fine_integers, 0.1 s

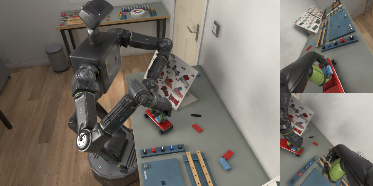R 441 -271 325, 0 0 -100, 77 64 0, 0, tips 17 37 106, 18 57 108, 6 43 74, -10 40 66, -22 39 60. L 390 -92 84, 1 -1 -100, -77 64 -1, 25, tips 13 -27 124, 22 -67 125, 4 -67 125, -10 -43 56, -22 -42 51. Base. Camera 567 -907 1061, -24 70 -68, 96 28 -5
44116,-27138,32461,-13255,-28417,-20,0,1720,3703,10648,1834,5742,10822,615,4335,7424,-1006,4010,6590,-2156,3922,5969,39036,-9156,8379,-13344,28372,-158,2488,1295,-2709,12408,2205,-6694,12511,413,-6699,12492,-987,-4327,5603,-2197,-4163,5076,0,0,0

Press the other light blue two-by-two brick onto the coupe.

44119,-27152,32461,-13253,-28417,-26,22,1751,3642,10715,1812,5720,10808,612,4333,7450,-1011,4011,6591,-2076,3910,5946,39207,-9163,8321,-13448,28328,-140,996,1790,-6942,10319,2034,-4360,11624,490,-4446,11342,-997,-4349,5596,-2167,-4162,5068,3,7,1
